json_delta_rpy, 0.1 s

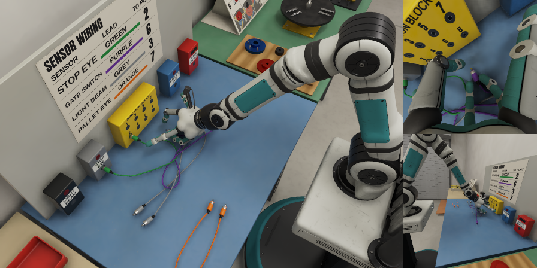R 641 90 41, 74 5 -67, -67 -5 -74, 41, tips 0 -29 146, 113 -37 129, 17 23 146, -17 23 147, -112 -36 130. Base. Camera 207 618 958, 30 -49 -82, -86 -51 -1

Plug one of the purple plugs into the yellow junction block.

{"arm": {"position": {"x": -0.2, "y": 1.1, "z": -2.5}, "rotation": {"roll": 0.0, "pitch": 0.0, "yaw": -0.3}}}
